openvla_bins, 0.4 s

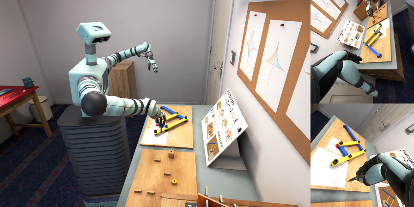R 29 124 1023, 7 87 49, 61 -43 67, 0, tips 13 34 103, 18 43 104, 3 46 105. L -24 -276 1521, 5 88 47, -57 -36 74, 81, tips 13 10 103, 18 -89 104, 3 -90 105. Base. Camera 734, -5 -88 -46

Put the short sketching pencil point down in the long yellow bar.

113 118 159 130 126 123 1 127 127 129 128 128 128 128 127 128 128 128 128 128 128 128 255 128 128 128 128 128 128 128 128 128 128 128 128
